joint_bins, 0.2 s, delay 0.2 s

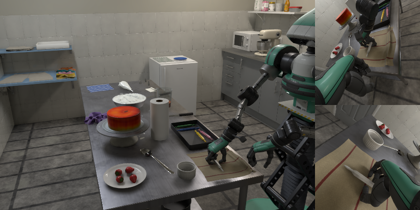R joints 49 -1 -64 56 9 -64 62, 569 58 838, -1 1 -100, 100 -5 -1, 15, tips 18 26 107, 17 68 108, 6 44 72, -10 41 61, -22 40 55. L joints 17 46 -14 101 70 -71 -36, 468 256 938, 1 0 -100, -60 80 0, 30, tips 15 -24 124, 21 -69 125, 4 -69 125, -13 -70 122, -27 -72 109. Torso joints 354. Base. Camera 1200 1125 1594, -28 -90 -34, -95 30 -1

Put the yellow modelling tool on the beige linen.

128 128 128 129 128 127 128 38 128 128 128 128 128 128 128 128 128 128 128 129 128 128 128 128 128 128 128 128 128 128 79 128 128 128 128 128 128 128 128 128 128 128 128 128 128 128 128 128 128 128
